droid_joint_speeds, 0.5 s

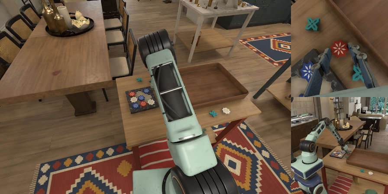R joints -15 60 -18 93 82 4 123, 686 -25 30, 48 -13 -87, -25 -97 1, 49. Torso joints 430. Base. Camera -3 129 762, 64 -5 -76, -8 -100 0

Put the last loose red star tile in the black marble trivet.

[-0.03, -0.18, -0.07, 0.14, 0.16, 0.15, -0.37, 0.72, -0.001, 0.000, 0.000, 0.000]
